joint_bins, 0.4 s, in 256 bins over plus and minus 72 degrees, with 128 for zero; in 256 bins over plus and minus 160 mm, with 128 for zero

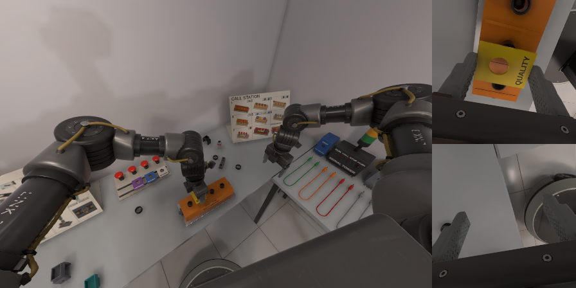R joints 97 56 -121 108 -65 -4 36, 451 -410 871, 0 0 -100, -97 -25 0, 89. L joints 87 -7 -109 91 -71 -3 -66, 431 -37 856, 0 1 -100, -97 -26 0, 63. Torso joints 761. Base. Camera 127 -25 1459, 67 -20 -71, -29 -96 0

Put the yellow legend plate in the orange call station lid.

128 128 128 128 128 128 128 207 125 125 126 124 129 126 127 123 128 128 128 128
